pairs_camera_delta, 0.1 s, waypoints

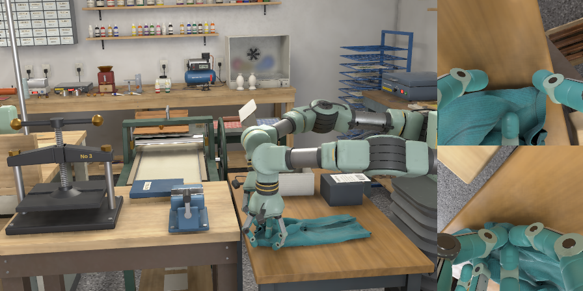R 124 223 1388, 5 99 -10, 95 -2 30, 3, tips 0 -11 144, 9 2 144, -8 4 144. L 128 257 1288, 2 93 36, -97 11 -22, 48, tips 0 32 147, 27 -16 147, -28 -16 147. Base. Camera 622, -3 -96 -27

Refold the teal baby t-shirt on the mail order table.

R: position x=+0 y=+1 z=+0 grip=-3 thumb thumb_x=+0 thumb_y=+7 thumb_z=-4 index index_x=-11 index_y=-4 index_z=-6 middle middle_x=+11 middle_y=-6 middle_z=-6 | L: position x=+0 y=+7 z=+3 rotation rx=-0.2 ry=+0.1 rz=-0.4 grip=+1 thumb thumb_x=+0 thumb_y=+0 thumb_z=+0 index index_x=+0 index_y=+0 index_z=+0 middle middle_x=+0 middle_y=-1 middle_z=+0 | base forward=+0 left=+0 turn_left=+0.0
